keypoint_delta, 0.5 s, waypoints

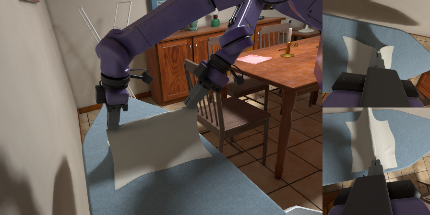R 57 292 619, -63 78 -6, -32 -19 93, 2. L -165 297 542, -26 96 11, -33 -19 93, 2. Camera 1296, -5 43 90, 99 11 0

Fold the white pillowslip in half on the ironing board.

R474432577490496526488486532 L473434573488484538491494532
